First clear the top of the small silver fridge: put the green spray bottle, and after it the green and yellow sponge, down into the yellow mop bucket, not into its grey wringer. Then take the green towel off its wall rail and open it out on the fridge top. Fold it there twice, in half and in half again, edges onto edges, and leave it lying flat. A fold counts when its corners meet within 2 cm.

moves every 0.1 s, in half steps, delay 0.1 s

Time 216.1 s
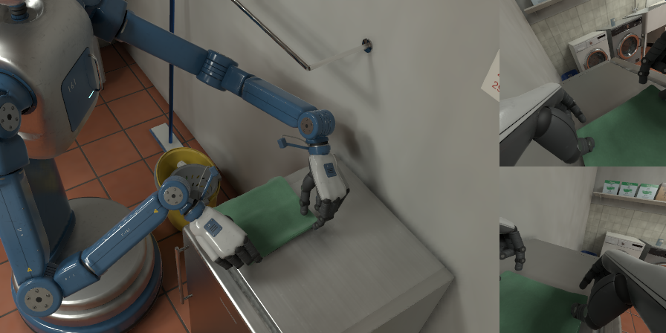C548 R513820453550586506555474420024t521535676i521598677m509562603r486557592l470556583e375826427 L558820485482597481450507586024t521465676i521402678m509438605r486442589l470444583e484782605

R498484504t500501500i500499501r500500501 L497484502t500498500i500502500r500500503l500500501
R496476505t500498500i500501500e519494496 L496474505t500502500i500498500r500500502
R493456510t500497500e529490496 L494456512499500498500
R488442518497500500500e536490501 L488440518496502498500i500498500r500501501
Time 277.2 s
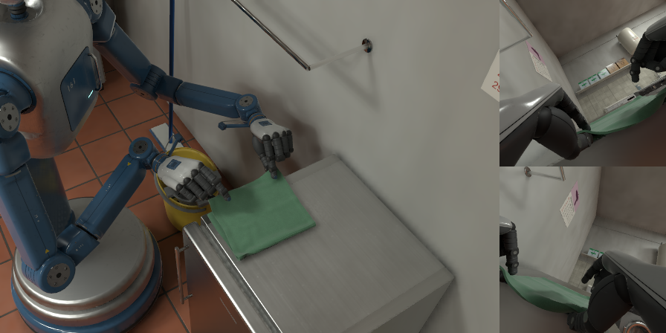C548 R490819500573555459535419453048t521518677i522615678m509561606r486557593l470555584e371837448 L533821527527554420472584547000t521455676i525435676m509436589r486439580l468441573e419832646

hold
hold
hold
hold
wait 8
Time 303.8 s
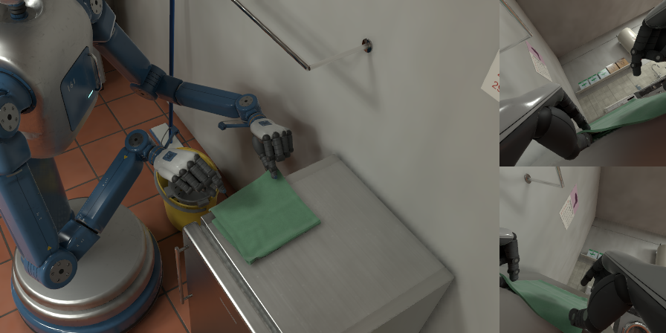C548 R487816504573554459534418453037t521526677i522607678m509562605r486557594l470555585e371838452 L533821528527554420472584547000t519454676i525434676m509436589r486439580l468441573e419832646

R506552495e492498496
R509542489e496498491
R506522491
hold
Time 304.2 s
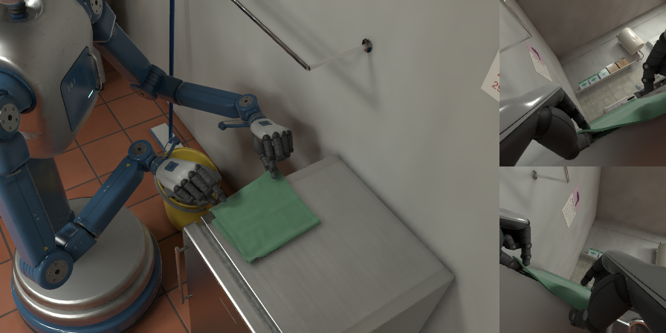C548 R488828505573554459534418454037t521526677i522607678m509562605r486557594l470555585e369839452 L533821527527554420472583547000t519454676i525434676m509436589r486439580l468441573e419832646

R497498500
hold
hold
hold
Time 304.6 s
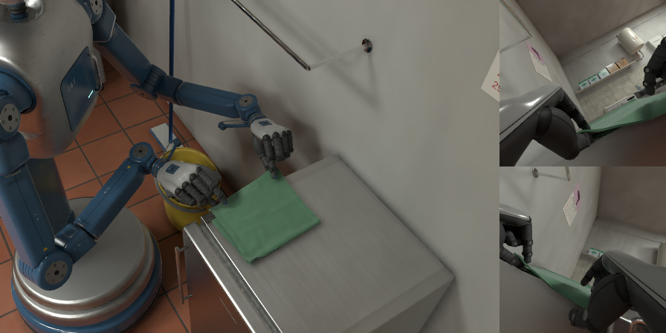C548 R488829504573555460535419454037t521526677i522607678m509562605r486557594l470555585e368839451 L533821527527554420472584547000t519454676i525434676m509436589r486439580l468441573e419832646

hold
hold
hold
hold
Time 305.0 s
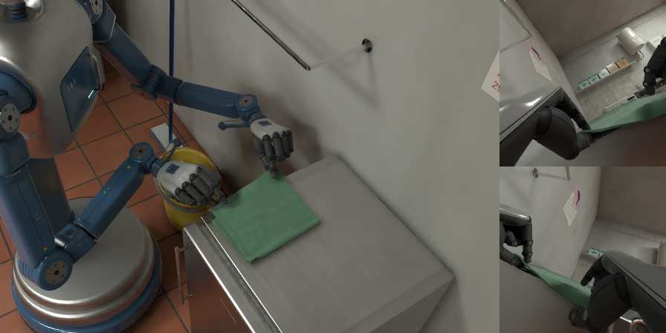C548 R488829504573555460535419454037t521526677i522607678m509562605r486557594l470555585e368839451 L533821527527554420472583547000t519454676i525434676m509436589r486439580l468441573e419832646

hold
hold
hold
hold
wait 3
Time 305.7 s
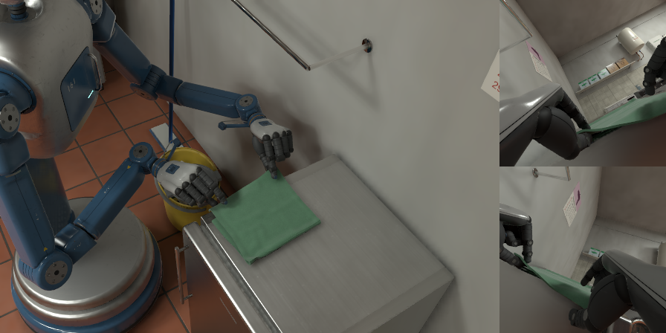C548 R488829504573555460535419454037t521526677i522607678m509562605r486557594l470555585e368839451 L533821527527554420472583547000t519454676i525434676m509436589r486439580l468441573e419832646

hold
hold
hold
hold
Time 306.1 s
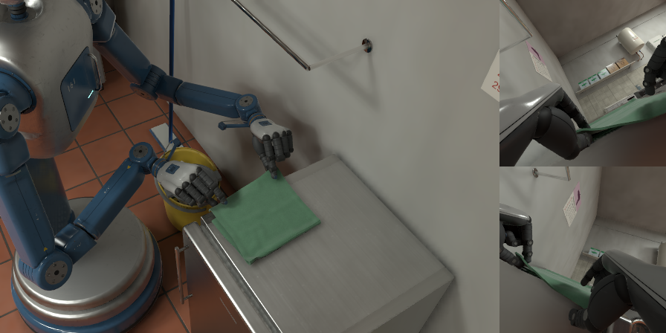C548 R488829504573555460535419454037t521526677i522607678m509562605r486557594l470555585e368839451 L533821527527554420472583547000t519454676i525434676m509436589r486439580l468441573e419832646

hold
hold
hold
hold
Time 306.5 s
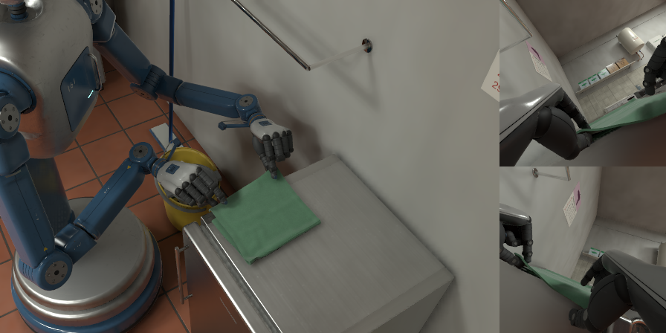C548 R488829504573555460535419454037t521526677i522607678m509562605r486557594l470555585e368839451 L533821527527554420472584547000t519454676i525434676m509436589r486439580l468441573e419832646

hold
hold
hold
hold
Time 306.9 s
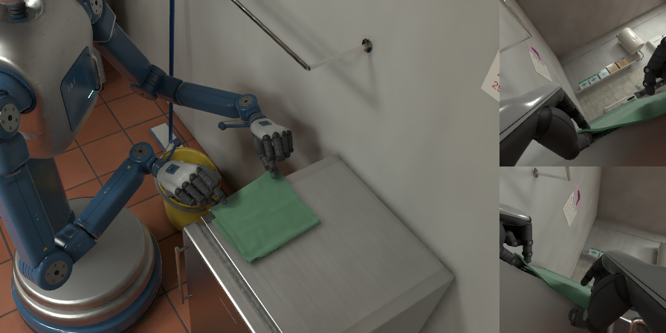C548 R488829504573555460535419454037t521526677i522607678m509562605r486557594l470555585e368839451 L533821527527554420472583547000t519454676i525434676m509436589r486439580l468441573e419832646

hold
hold
hold
hold
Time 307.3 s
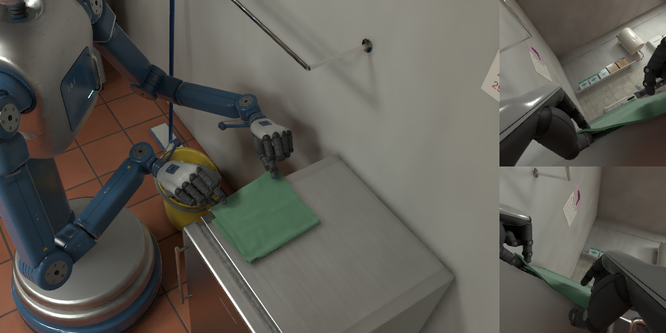C548 R488829504573555460535419454037t521526677i522607678m509562605r486557594l470555585e368839451 L533821527527554420472583547000t519454676i525434676m509436589r486439580l468441573e419832646

hold
hold
hold
hold
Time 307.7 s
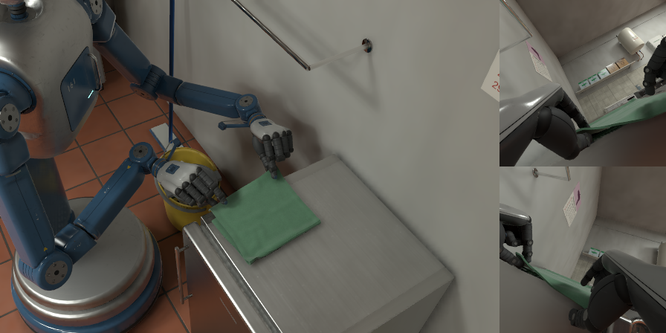C548 R488829504573555460535419454037t521526677i522607678m509562605r486557594l470555585e368839451 L533821527527554420472584547000t519454676i525434676m509436589r486439580l468441573e419832646

hold
hold
hold
hold
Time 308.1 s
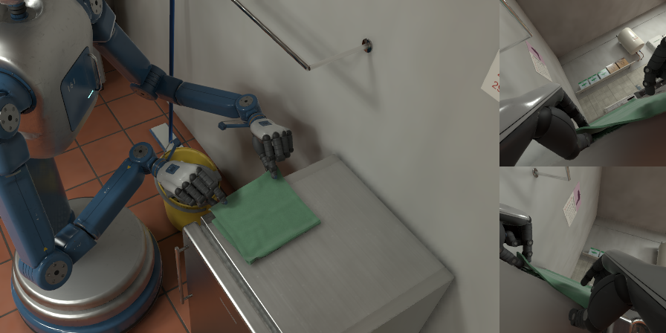C548 R488829504573555460535419454037t521526677i522607678m509562605r486557594l470555585e368839451 L533821527527554420472583547000t519454676i525434676m509436589r486439580l468441573e419832646

hold
hold
hold
hold
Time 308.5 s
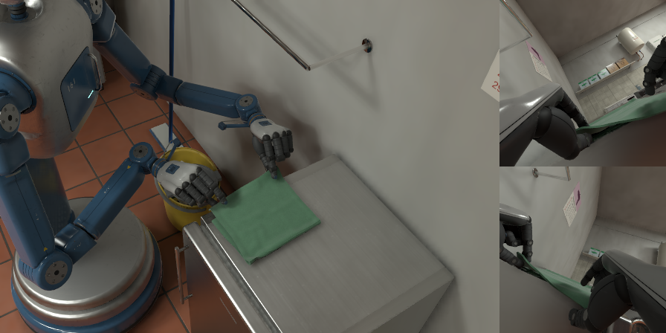C548 R488829504573555460535419454037t521526677i522607678m509562605r486557594l470555585e368839451 L533821527527554420472584547000t519454676i525434676m509436589r486439580l468441573e419832646

hold
hold
hold
hold
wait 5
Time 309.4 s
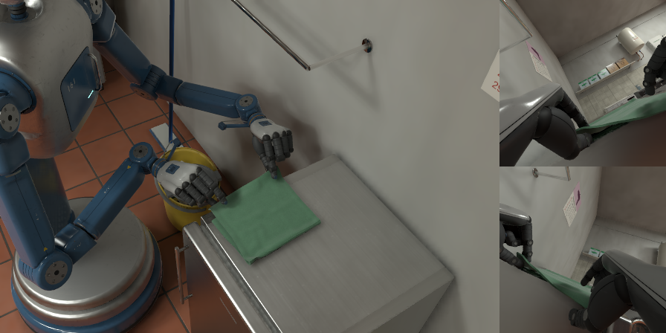C548 R488829504573555460535419454037t521526677i522607678m509562605r486557594l470555585e368839451 L533821527527554420472584547000t519454676i525434676m509436589r486439580l468441573e419832646

hold
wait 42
R503498490
R509498481
R511498475
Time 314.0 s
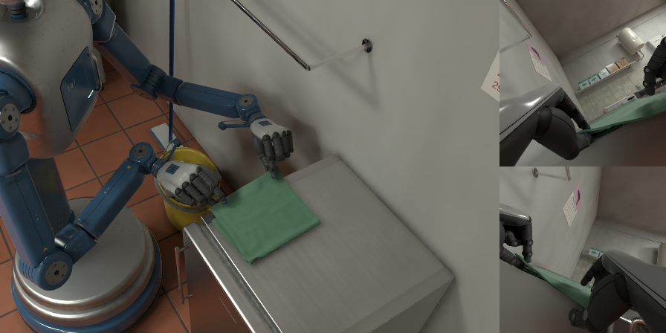C548 R489829504573555460535419454037t521526677i522607678m509562605r486557594l470555585e368838451 L533821527527554420472584547000t519454676i525434676m509436589r486439580l468441573e419832646

R510498476
R506492481
R505488486
R501484494
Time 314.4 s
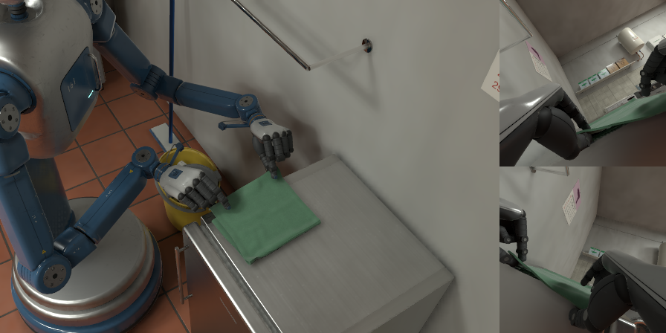C548 R491829499573555460535419453037t521526677i522607678m509562605r486557594l470555585e369837448 L533821527527554420472583547000t519454676i525434676m509436589r486439580l468441573e419832646

R497482500
R495480504
R495480504
R496480501e510498500
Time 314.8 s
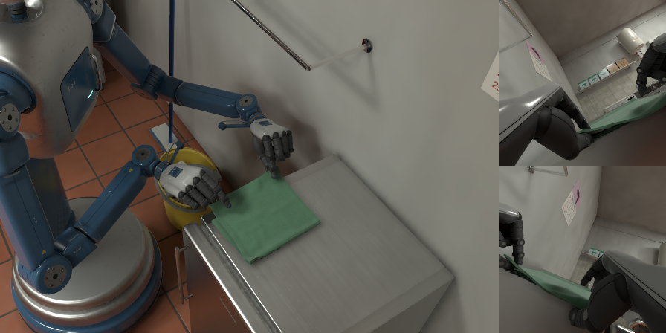C548 R491825499573555460535419454037t521526677i522607678m509562605r486557594l470555585e369837448 L533821527527554420472584547000t519454676i525434676m509436589r486439580l468441573e419832646

R496480501e512496499
R494480499
R496480498
R498484494
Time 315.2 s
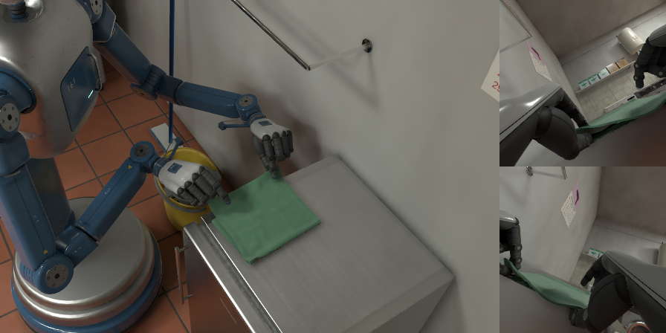C548 R491822499573555460535419454037t521526677i522607678m509562605r486557594l470555585e370837448 L533821527527554420472584547000t519454676i525434676m509436589r486439580l468441573e419832646

R500490490
hold
hold
hold
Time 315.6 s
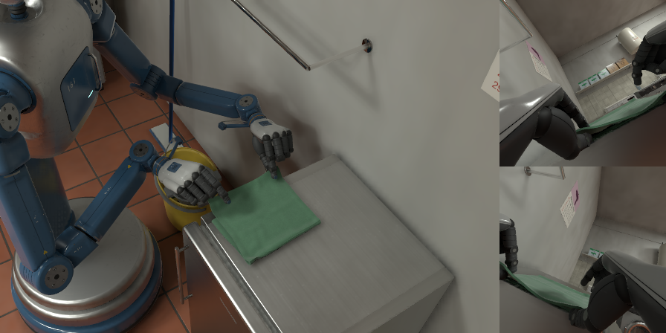C548 R491820498573555460535419453037t521526677i522607678m509562605r486557594l470555585e371837447 L533821527527554420472584547000t519454676i525434676m509436589r486439580l468441573e419832646

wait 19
R497498500t500502500i500498500
R496500501t500506500i500494500
R496502501
R496504501t500505500i500494500
R497504502t500499500i500494500
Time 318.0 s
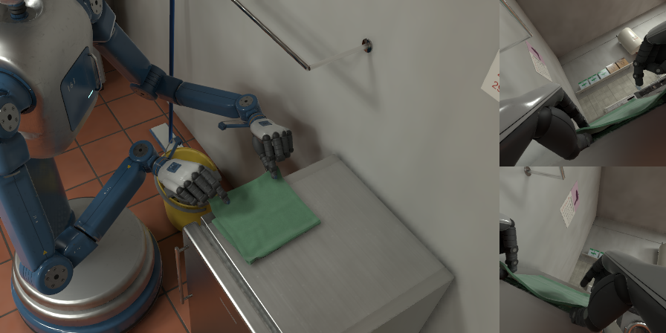C548 R491820498573555460535419454032t521530677i522603678m509562605r486557594l470555585e370837447 L533821527527554420472583547000t519454676i525434676m509436589r486439580l468441573e419832646

R497504502i500494500
R497502502i499494500
R496502501i499494500
R494502502i500493500
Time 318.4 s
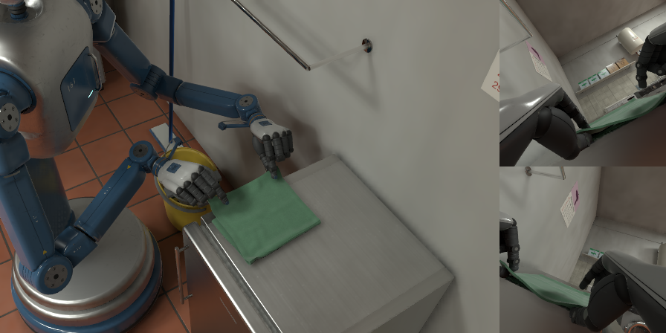C548 R490821499573555459535419454028t521530677i522595679m509562605r486557594l470555585e370837447 L533821527527554420472583547000t519454676i525434676m509436589r486439580l468441573e419832646

R494502502i501493499
R497502502i501493499
R497504502i500494500
R497504502i500496500
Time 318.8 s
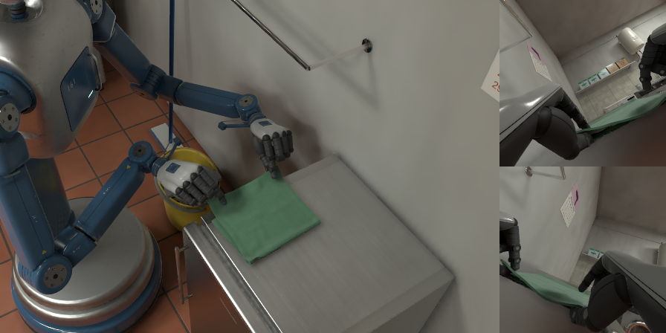C548 R490822499573555459535419454024t521530677i522586678m509562605r486557594l470555585e369837448 L533821527527554420472584547000t519454676i525434676m509436589r486439580l468441573e419832646

R496502501i500495500
R496502501i501495500
R496502501i500495500
R497502502i501495500
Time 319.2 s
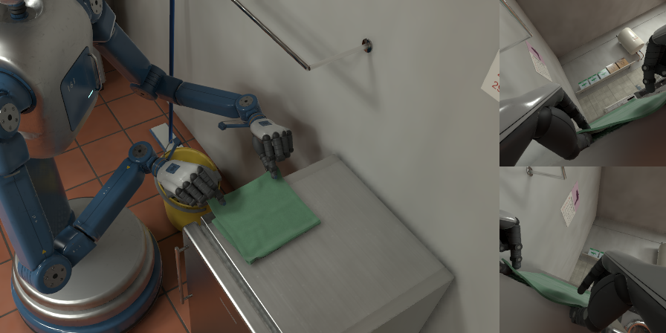C548 R489823500573555460535419454020t521530677i523580678m509562605r486557594l470555585e369837448 L533821527527554420472583547000t519454676i525434676m509436589r486439580l468441573e419832646

R497502502i501495500
R495502504i501495500
R496502501i500495499
R496502501t500505500i500498499
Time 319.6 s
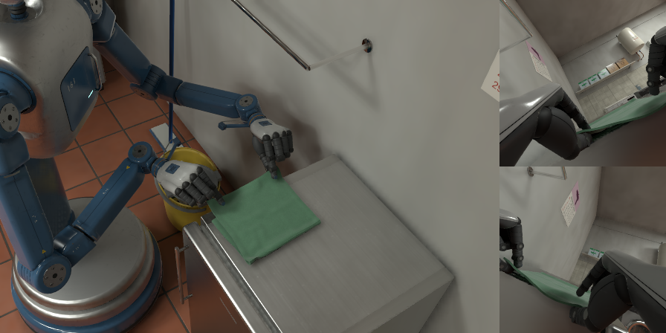C548 R489824500573555460535419454018t521530677i524575679m509562605r486557594l470555585e368837448 L533821527527554420472583547000t519454676i525434676m509436589r486439580l468441573e419832646

R496502501t501512499i501493498m500499498r500500498l501500498
R497502502t500505500i500501500m500499500r499500500l501500500
Rt500504500i500499500
Rt500504500r500500501
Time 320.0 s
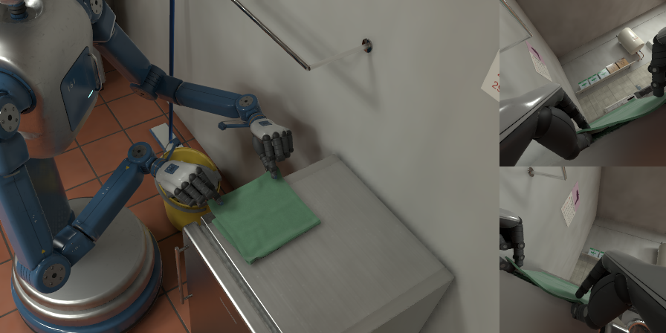C548 R489825501573555460535419454006t522538676i524569677m509562604r486557593l470555584e368838449 L533821527527554420472583547000t519454676i525434676m509436589r486439580l468441573e419832646

Rt500506500
Rt500507500
Rt500506500
Rt499506500
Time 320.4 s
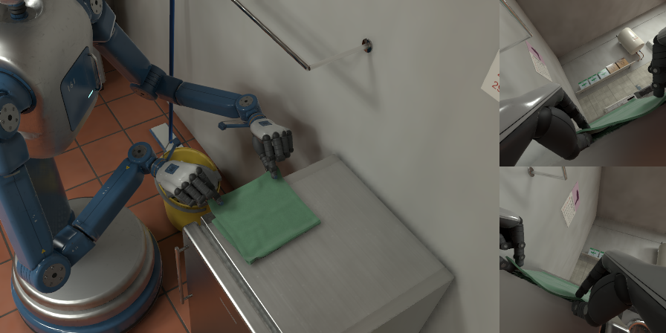C548 R489825501573555460535419454001t522543676i524570677m509561605r486557594l470555585e368838449 L533821527527554420472583547000t519454676i525434676m509436589r486439580l468441573e419832646

Rt499506500
Rt499506500
Rt500507500
Rt500508499
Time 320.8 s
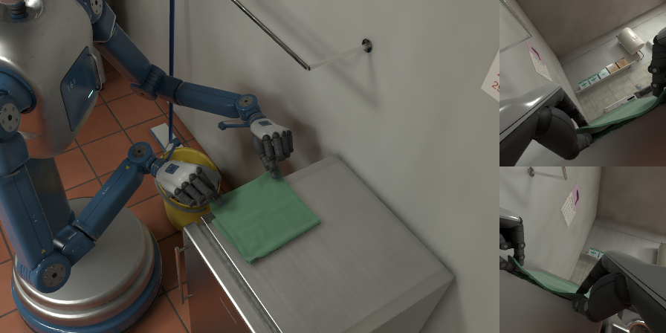C548 R489825501573555460535419454000t522548677i524571678m509561605r486557594l470555585e368838449 L533821527527554420472584547000t519454676i525434676m509436589r486439580l468441573e419832646

Rt500505499
Rt501515495i503485495m500500497r500500497l500501497
Rt502525491i504475490m500499495r500500496l501500496
Rt503531489i506470487r500500496l501500496
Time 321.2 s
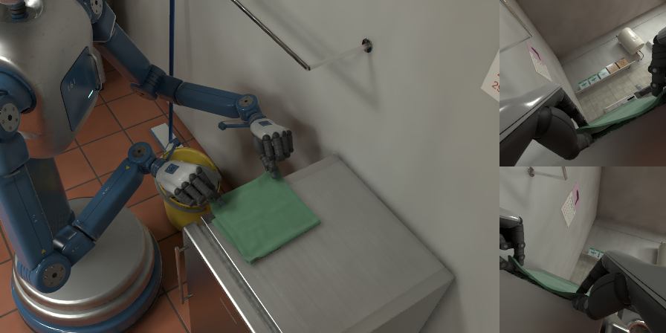C548 R489825501573555460535419454000t522550677i525572678m509561604r486557592l470556583e368838449 L533821527527554420472584547000t519454676i525434676m509436589r486439580l468441573e419832646

Rm500500495r500500496l501501496
Rm500500495r500500496l501501496
Rt503531489i506471487r500501496
Rm500500496r500501496l500501497
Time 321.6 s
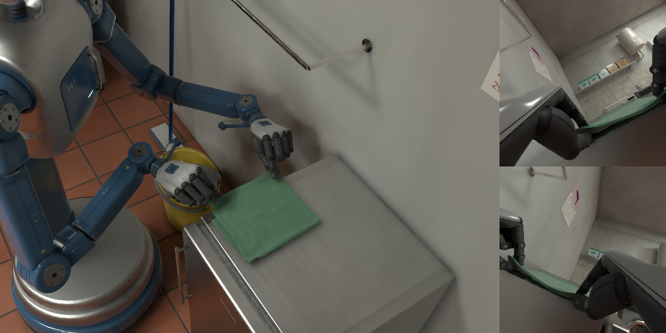C548 R489825501573555460535419454000t521551677i524571678m509561597r486557587l470557578e368838449 L533821527527554420472583547000t519454676i525434676m509436589r486439580l468441573e419832646

Rm500500496r500501496l500501497
Rm500500496r499501496l500501497
Rm500501497r499501497l500501497
Rm500502498r499501497
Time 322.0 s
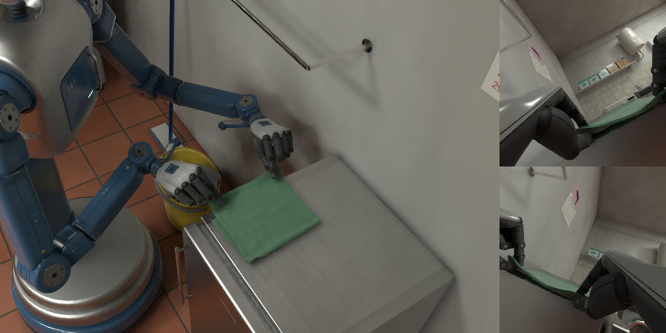C548 R489825501573555460535419454000t522552677i524571678m509561592r486558582l470558574e368838449 L533821527527554420472583547000t519454676i525434676m509436589r486439580l468441573e419832646

Rm500502498r500502498l500501498
Rm500502498l500501499
Rr500502499
Rr499502499
hold
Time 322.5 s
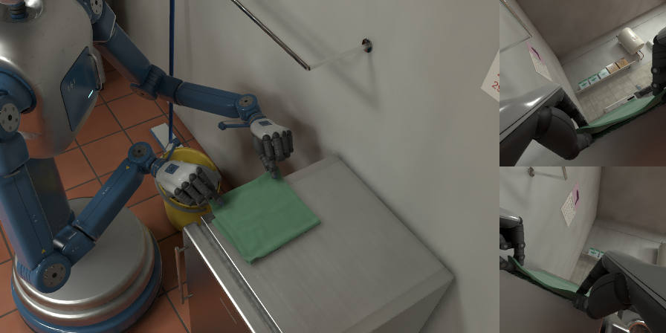C548 R489825501573555460535419454000t522551677i524571678m509564589r486560580l469559572e368838449 L533821527527554420472583547000t519454676i525434676m509436589r486439580l468441573e419832646

hold
hold
hold
hold
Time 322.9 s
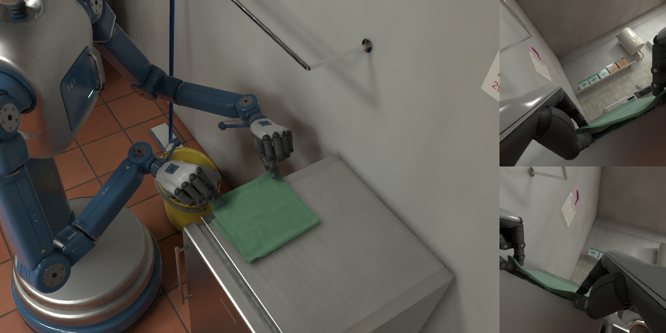C548 R489825501573555460535419454000t522551677i524571678m509564589r485561579l469560572e368838449 L533821527527554420472583547000t519454676i525434676m509436589r486439580l468441573e419832646

hold
hold
hold
hold
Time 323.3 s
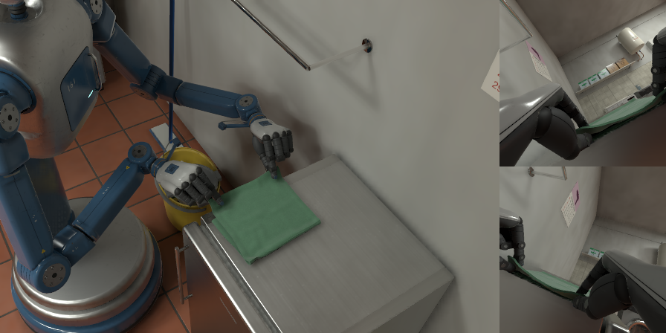C548 R489825501573555460535419454000t522551677i524571678m509564589r485561579l469560572e368838449 L533821527527554420472583547000t519454676i525434676m509436589r486439580l468441573e419832646

hold
hold
hold
hold
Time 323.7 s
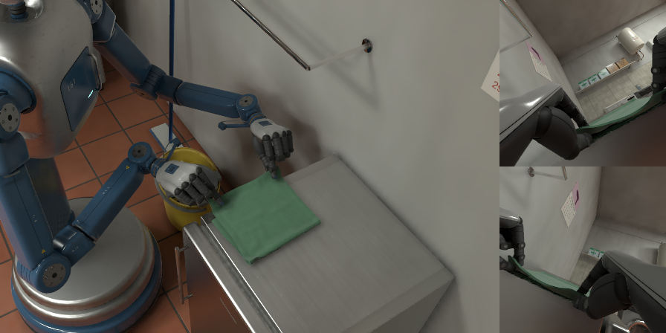C548 R489825501573555460535419454000t522551677i524571678m509564589r485561579l469560572e368838449 L533821527527554420472583547000t519454676i525434676m509436589r486439580l468441573e419832646

hold
hold
hold
hold
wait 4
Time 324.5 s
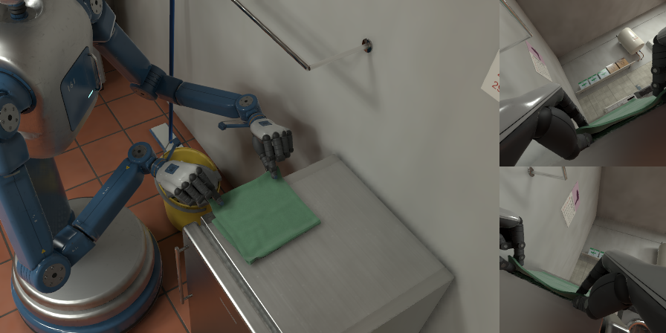C548 R489825501573555460535419454000t522551677i524571678m509564589r485561579l469560572e368838449 L533821527527554420472583547000t519454676i525434676m509436589r486439580l468441573e419832646

hold
hold
hold
hold
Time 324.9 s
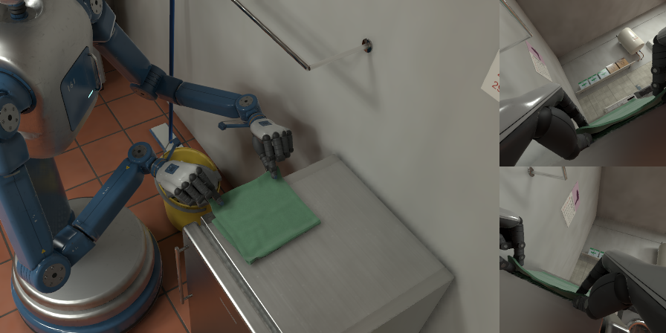C548 R489825501573555460535419454000t522551677i524571678m509564589r485561579l469560572e368838449 L533821527527554420472583547000t519454676i525434676m509436589r486439580l468441573e419832646

hold
hold
hold
hold
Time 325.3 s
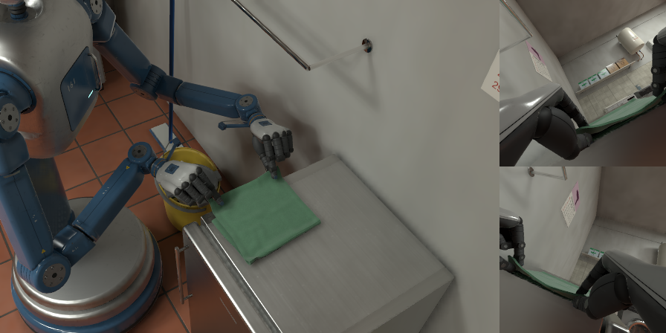C548 R489825501573555460535419454000t522551677i524571678m509564589r485561579l469560572e368838449 L533821527527554420472583547000t519454676i525434676m509436589r486439580l468441573e419832646

hold
hold
hold
hold
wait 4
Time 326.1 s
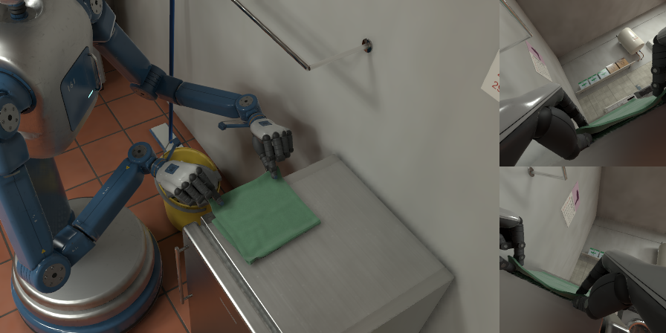C548 R489825501573555460535419454000t522551677i524571678m509564589r485561579l469560572e368838449 L533821527527554420472583547000t519454676i525434676m509436589r486439580l468441573e419832646

hold
hold
hold
hold
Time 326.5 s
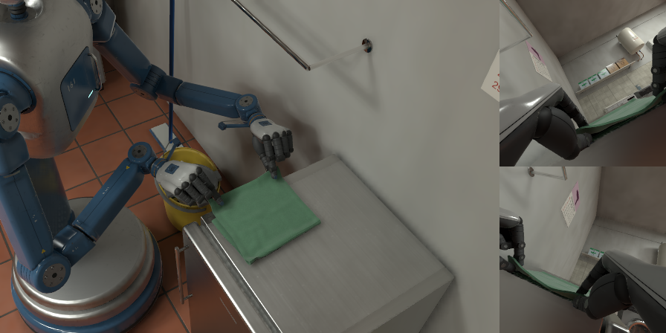C548 R489825501573555460535419454000t522551677i524571678m509564589r485561579l469560572e368838449 L533821527527554420472583547000t519454676i525434676m509436589r486439580l468441573e419832646

hold
hold
hold
hold
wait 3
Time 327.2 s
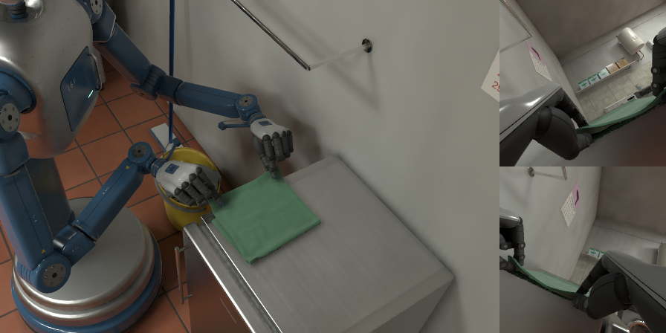C548 R489825501573555460535419454000t522551677i524571678m509564589r485561579l469560572e368838449 L533821527527554420472583547000t519454676i525434676m509436589r486439580l468441573e419832646

hold
hold
hold
hold
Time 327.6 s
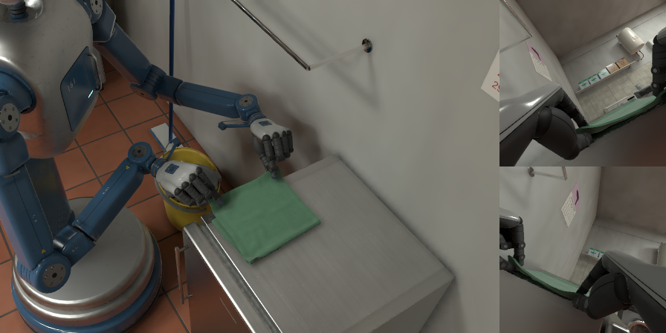C548 R489825501573555460535419454000t522551677i524571678m509564589r485561579l469560572e368838449 L533821527527554420472583547000t519454676i525434676m509436589r486439580l468441573e419832646

hold
hold
hold
hold
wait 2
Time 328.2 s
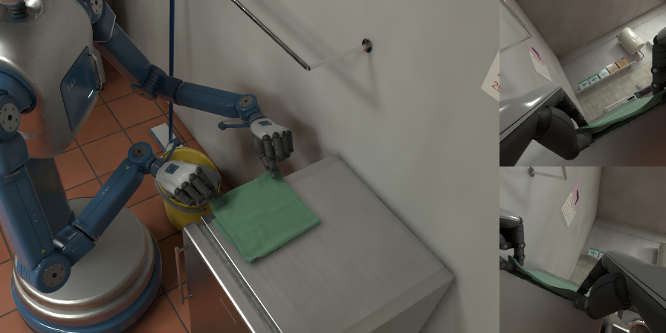C548 R489825501573555460535419454000t522551677i524571678m509564589r485561579l469560572e368838449 L533821527527554420472583547000t519454676i525434676m509436589r486439580l468441573e419832646

hold
hold
hold
hold
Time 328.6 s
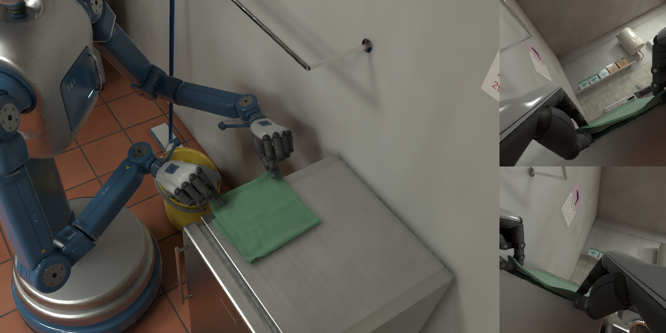C548 R489825501573555460535419454000t522551677i524571678m509564589r485561579l469560572e368838449 L533821527527554420472583547000t519454676i525434676m509436589r486439580l468441573e419832646

hold
hold
hold
hold
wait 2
